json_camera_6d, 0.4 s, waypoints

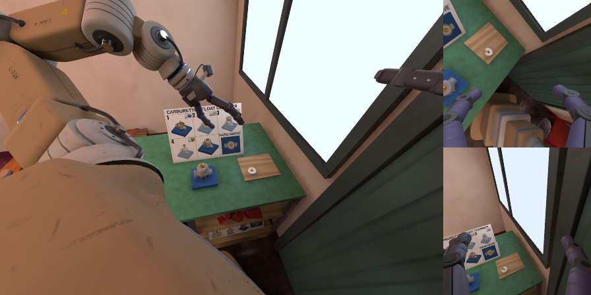R 272 -65 173, 15 -48 86, 97 25 -3, 126, tips 0 -74 146, 0 74 147. L 6 -72 433, 61 56 56, 67 1 -74, 103, tips 0 60 146, 0 -59 147. Base. Head 49 45. Camera 669, 0 -71 -70
{"right": {"position": [0.272, -0.065, 0.173], "rotation": [0.203, -0.841, -0.502, 0.968, 0.251, -0.029], "gripper": 0.126, "thumb": [0.000, -0.074, 0.146], "index": [0.000, 0.074, 0.147]}, "left": {"position": [0.006, -0.072, 0.433], "rotation": [0.421, -0.829, 0.368, 0.671, 0.011, -0.742], "gripper": 0.103, "thumb": [0.000, 0.060, 0.146], "index": [0.000, -0.059, 0.147]}, "base": [0.000, 0.000, 0.000], "head": [0.852, 0.779]}

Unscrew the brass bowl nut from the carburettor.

{"right": {"position": [0.272, -0.065, 0.172], "rotation": [0.204, -0.840, -0.503, 0.967, 0.252, -0.029], "gripper": 0.126, "thumb": [0.000, -0.074, 0.146], "index": [0.000, 0.074, 0.147]}, "left": {"position": [-0.009, -0.022, 0.514], "rotation": [-0.124, -0.566, 0.815, 0.805, -0.537, -0.251], "gripper": 0.078, "thumb": [0.000, 0.050, 0.146], "index": [0.000, -0.041, 0.147]}, "base": [0.000, 0.000, 0.000], "head": [0.850, 0.778]}
